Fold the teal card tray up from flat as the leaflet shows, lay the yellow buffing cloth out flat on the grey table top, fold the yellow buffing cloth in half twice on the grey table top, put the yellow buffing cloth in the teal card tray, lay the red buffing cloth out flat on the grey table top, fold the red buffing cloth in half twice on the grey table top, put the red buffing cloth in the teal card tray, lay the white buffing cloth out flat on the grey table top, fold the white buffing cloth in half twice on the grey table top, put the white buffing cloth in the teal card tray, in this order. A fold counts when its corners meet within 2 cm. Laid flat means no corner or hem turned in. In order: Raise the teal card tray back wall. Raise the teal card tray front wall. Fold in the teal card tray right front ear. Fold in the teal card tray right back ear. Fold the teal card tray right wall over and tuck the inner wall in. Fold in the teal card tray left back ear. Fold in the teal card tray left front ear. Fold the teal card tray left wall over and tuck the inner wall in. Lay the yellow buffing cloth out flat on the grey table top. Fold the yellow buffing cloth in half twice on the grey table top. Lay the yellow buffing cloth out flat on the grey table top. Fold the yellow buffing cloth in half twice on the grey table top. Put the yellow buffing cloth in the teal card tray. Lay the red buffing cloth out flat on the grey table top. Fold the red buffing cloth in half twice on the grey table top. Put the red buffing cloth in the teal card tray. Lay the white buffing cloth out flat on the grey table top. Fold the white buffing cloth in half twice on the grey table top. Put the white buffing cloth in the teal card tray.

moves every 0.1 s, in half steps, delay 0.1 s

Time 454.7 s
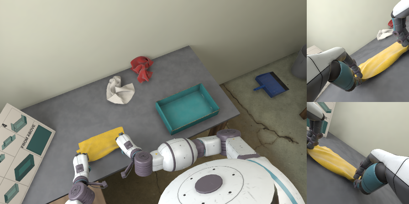C559 R443809372477591535451458576000t522551651i530570654m506569654e578792367 L397809349484591539533542416000t521447652i531432654m506435653e381748197

R500500500
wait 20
L501500498
R501498498t501513495i499489496m500496498 L503498499t502486494i498512495m500502499
Rt500500499i499499499m500502500 L502498496t501500499i499501499m500496501
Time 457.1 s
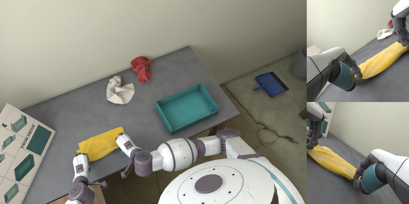C559 R442809372477591535451458576000t522551651i530570654m506569654e578792367 L397809349484591539533542416000t521447652i531432654m506435653e381748197

R502496496t499494502i500502501m500503501 L502496496t500506501i499499500m500495502
R504494493t499489502i500507501m500507501 L504492493t501510502i500494501m500492502
R505490491t499492502i500505501m500504501 L507488492i500496501m500496501
R505488491t500493500i500505500m500505500 L507488490t500507501i500494500m500495500
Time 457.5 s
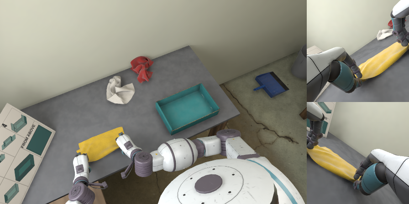C559 R443808371477591535451458576007t521545653i530572655m506573654e578792367 L397808348484591539533542416003t521453653i530430654m506429654e381747196

R507484492t500499500i500501500m500500499 L507486492t500501500i500499500m500499500
R501474498494502494500t500497500i500503500m500503500 L501474498491500495500t500503500i500497500m500496500
R496460507485500490500t500499500i500501500m500501500e471482520 L493460508481500492500t500501500i500499500m500499500
R490452518480498487500t500495500i500504500m500505500 L488452518476500489500t500504500i500496500m500496500
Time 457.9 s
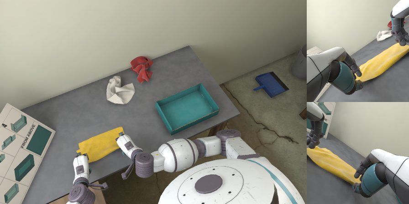C559 R444805370478592534451460577016t521540653i530576655m506576654e577792367 L399805346485592538533540415013t521459653i530425655m506425655e380744195

R489456528479494484500t500499500i500501500m500501500 L486456529473502490500t500501500i500499500m500499500
R486468542481488485500t500496500i500504500m500504500 L483466543477504492500t500504500i500496500m500496500e481492560
R485480558486484488500t500499500i500502500m500501500 L476480553483506493500t500501500i500499500m500499500
R484490567488484489500t500495500i500505500m500504500 L472488560485506494500t500504500i500496500m500496500
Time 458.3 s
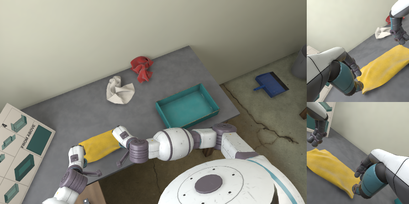C559 R442796376488598518442478579025t521536653i530580655m506581654e571783375 L395796353492598520534522408020t521462653i530422655m506421655e375740209

R484494567487482491500t500499500i500501500m500501500e502464538 L470494559485504494500t500501500i500499500m500499500
R484492567489482492500t500496500i500504500m500504500 L470490559487504495500t500504500i500496500m500496500
R486492568489482492500t500499500i500501500m500501500 L470490559487504495500t500501500i500499500m500499500
R485490565489482492500t501495500i500504500m500504500 L470488559486504497500t500504500i500496500m500496500
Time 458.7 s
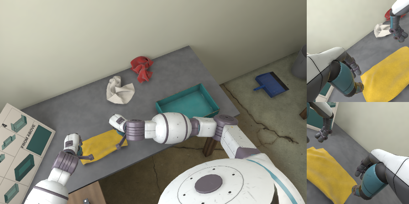C559 R439795388493599510433488573030t521533653i530583655m506583654e570778381 L390795364497599511532511406025t521465653i530419655m506419655e373743220

R485492565489484492500t501499500i500501500m500501500 L472492555488504498500t500501500i500499500m500499500e497500573
R486496551490486493500t500496500i500504500m500504500 L478494545490504497500t500504500i500496500m500496500
R489494537493490496500t500495500i500505500m500505500 L482494533493504496500t500507500i500494500m500494500
R495496518i500504500 L491498516i500493500m500494500
